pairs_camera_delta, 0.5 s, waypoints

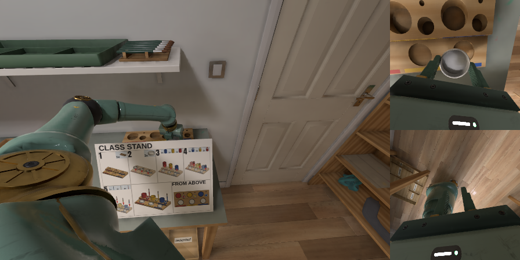R 408 397 281, 4 75 66, 75 41 -51, 30. L -111 55 790, 5 59 80, 98 12 -15, 67. Base. Head 41 39. Camera 628, 0 -78 -63

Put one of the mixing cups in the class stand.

R: position x=+0 y=+0 z=+0 | L: position x=+0 y=+0 z=+0 grip=-6 | base forward=+20 left=-21 turn_left=+0.0
